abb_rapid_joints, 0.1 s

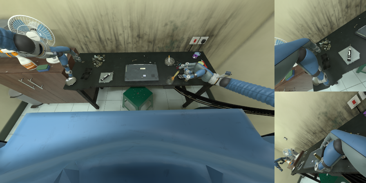R joints 34 67 112 74 8 -49 -45, 632 -406 899, 0 98 -18, 100 0 -1, 41, tips 28 30 191, 27 123 197, 10 70 119, -18 65 106. L joints 141 47 1 111 44 16 -89, 652 499 956, 0 0 -100, -100 0 0, 146, tips 26 11 198, 42 -161 200, 11 -161 200, -18 -64 106. Torso joints 339. Camera 88 -2 1487, 51 -1 -86, -2 -100 0
T_ROB_R: MoveAbsJ [34.0,66.8,112.2,73.9,8.1,-49.3,-44.7], vmax, fine, tool0;
T_ROB_R: g_MoveTo 40.7;
T_ROB_R: Set_thumb [28.1,29.9,190.8];
T_ROB_R: Set_index [26.6,123.2,197.0];
T_ROB_R: Set_middle [10.3,69.7,119.5];
T_ROB_R: Set_ring [-18.5,64.6,106.5];
T_ROB_L: MoveAbsJ [140.5,47.2,1.2,110.8,43.9,15.6,-89.0], vmax, fine, tool0;
T_ROB_L: g_MoveTo 145.7;
T_ROB_L: Set_thumb [26.3,10.6,198.3];
T_ROB_L: Set_index [42.2,-161.1,200.0];
T_ROB_L: Set_middle [10.9,-160.9,199.8];
T_ROB_L: Set_ring [-18.4,-64.5,106.0];
Set_torso [339.1];

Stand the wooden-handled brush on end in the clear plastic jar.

T_ROB_R: MoveAbsJ [35.3,70.6,111.7,78.0,6.8,-46.8,-44.1], vmax, fine, tool0;
T_ROB_R: g_MoveTo 76.9;
T_ROB_R: Set_thumb [26.1,0.9,197.8];
T_ROB_R: Set_index [26.6,148.2,200.0];
T_ROB_R: Set_middle [10.3,69.7,119.6];
T_ROB_R: Set_ring [-18.5,64.6,106.6];
T_ROB_L: MoveAbsJ [140.6,47.2,1.2,110.8,43.9,15.7,-89.0], vmax, fine, tool0;
T_ROB_L: g_MoveTo 145.6;
T_ROB_L: Set_thumb [26.4,10.4,198.4];
T_ROB_L: Set_middle [10.9,-161.1,199.8];
T_ROB_L: Set_ring [-18.3,-64.5,106.1];
